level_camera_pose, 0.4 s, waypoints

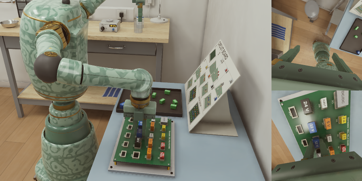R 17 595 777, 0 100 0, 99 0 -13, 19. L 27 337 1475, 0 100 0, -4 0 -100, 110. Base. Camera 654, 0 48 88, 100 0 0
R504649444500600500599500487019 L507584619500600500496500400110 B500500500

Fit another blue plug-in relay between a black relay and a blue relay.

R504652444500600500599500487000
